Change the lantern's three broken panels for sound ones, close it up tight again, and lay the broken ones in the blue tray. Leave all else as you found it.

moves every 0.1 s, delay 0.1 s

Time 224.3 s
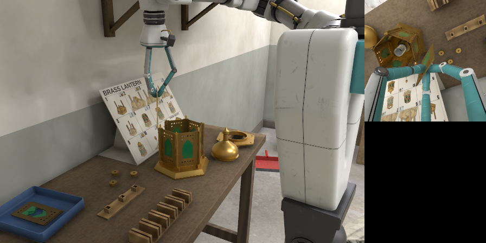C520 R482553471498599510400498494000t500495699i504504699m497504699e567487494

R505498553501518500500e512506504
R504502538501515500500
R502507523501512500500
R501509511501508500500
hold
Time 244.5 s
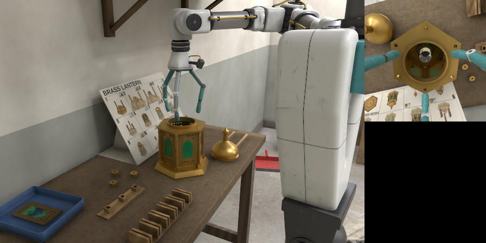C520 R499575490499600498405499468104t500442699i551529699m450529699e589501499

R461499474500472500500t500513500i489494500m510494500e460495498
R450507468500468500500t500512500i490494500m510494500e449498496
R445514465500465500500t500512500i490494500m510494500e441501493
R443519464500464500500t500511500i490494500m510494500
R445526466500463501500t500511500i490494500m510494500
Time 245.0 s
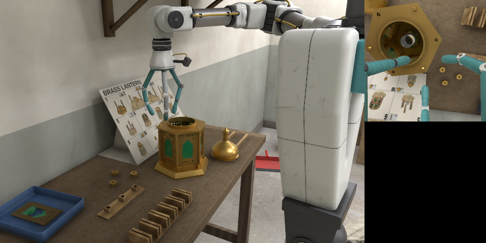C520 R482575480501600498426499433064t500463699i534520699m466520700e571499498

R449534468500463501500t500509500i490494500m511494500
R454542471500463501500t500504500i496498500m505498500
R458547474500463501500t500503500i496498500m504498500e456526486
R461552475500464501500t500507498i491495497m509495497e460528485
R462553477500464502500t500501500i498499500m502499500e461529483
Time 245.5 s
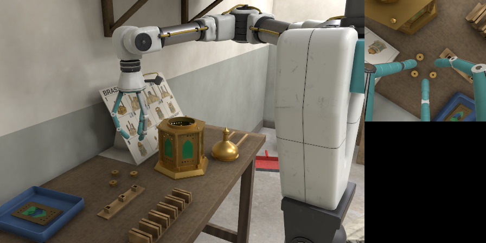C520 R460590467502600498472499404039t500475699i523513699m478513700e548506492

R465552478501466501500t500506499i492495498m508495498
R468547480501469501500t500497502i503502502m496502502
R475537483501475501500
R483527487500482501500t500496501
R490515492500490501500i502501500m498501500
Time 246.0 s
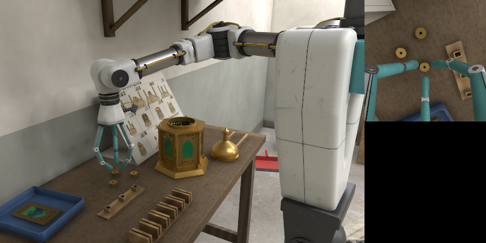C520 R445611459503600499519499402031t500478700i519511699m481511699e531518484

hold
hold
hold
hold
R501504499
R501509499
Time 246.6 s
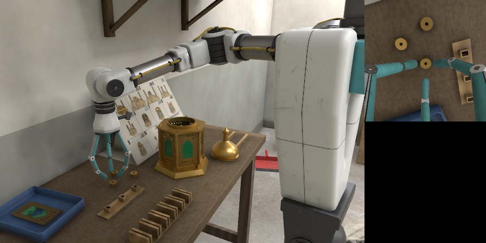C520 R442615457502600499528499404035t500476699i521512699m479512699e529521482

R501515498
R500518498
R500517498
R500514498
R500508499
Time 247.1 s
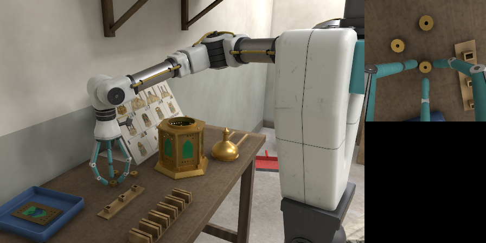C520 R443621457502600499528498404035t500476699i521512699m479512699e529524482

hold
hold
hold
hold
Rt500505500i496498500m504498500
hold
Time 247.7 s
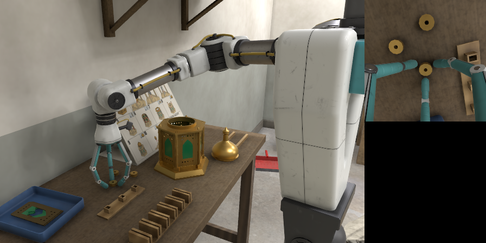C520 R443623457502600499528499404034t500476699i521512699m479512699e528526482

Rt500505500i496498500m504498500
Rt500505500i496498500m504497500
Rt500505500i496498500m504497500
Rt500505500i496497500m504497500
Rt500502499i498498499m502499499
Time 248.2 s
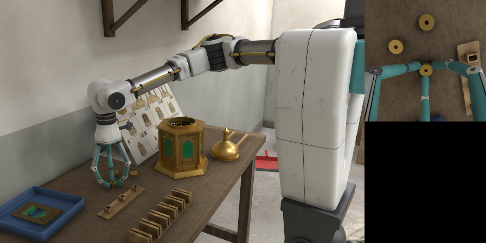C520 R443623457502600499528499404021t500484700i515509700m485508700e528526482

Rt500505498i493495497m507496497
Rt500510496i488493495m512493495
Rt500511496i486491494m514492495
Rm513493495
Ri486491495
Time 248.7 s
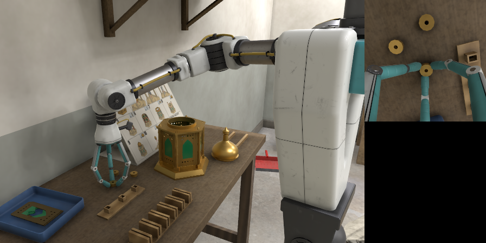C520 R443624457502600499528499404018t500486699i515509699m486507699e528526482

R501497498500499501500m513494495
R501489499500495501500e501492502
R503478500500490500500
R510463503500483500500
R520452505500477500500
R532446509500472500500
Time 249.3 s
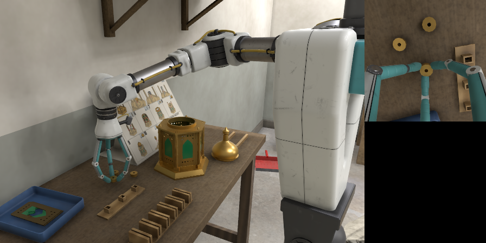C520 R443618457502600499537499407018t500486699i515509699m487507699e530522483

R540444510500470500500e539467522
R545444511500469499500
R547444510500469499500
R549445510500468499500
R551448512500468499500
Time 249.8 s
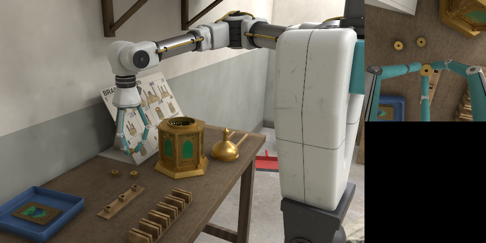C520 R459595461501600500572499431018t500486699i515509699m487507699e547509492

R555454514500467499500
R560461516500467499500e562486513
R564471517500468499500
R567479518500468499500m514495495
R567485518500469499500
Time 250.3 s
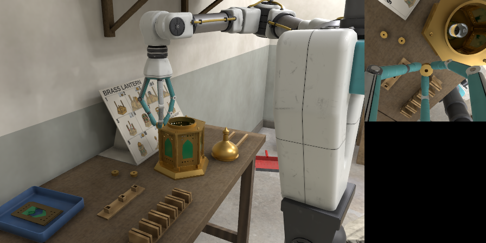C520 R483577467501600501596500472018t500486699i515509699m487507699e572501499

R564488518500470499500
R554497514500472499500
R541507510500475499500
R525517505500479499500e529511498
R512520502500484499500e515509499
